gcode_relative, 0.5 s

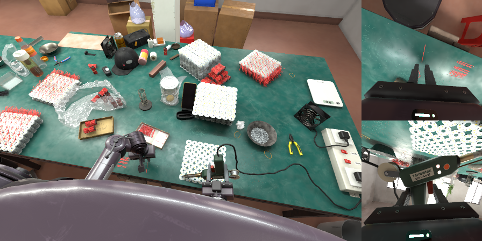R 338 -95 892, 97 5 -23, -12 95 -30, 54. L 341 237 783, 0 1 -100, -31 95 0, 15. Base. Head 12 58. Camera 120 15 1567, 52 11 -85, 21 -98 0

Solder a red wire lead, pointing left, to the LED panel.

T1 G91 G1 X0.0 Y0.0 Z0.0 A0.0 B0.0 C0.0 S44.4
T2 G91 G1 X-7.5 Y-1.5 Z-8.3 A0.0 B0.1 C-3.2 S15.0
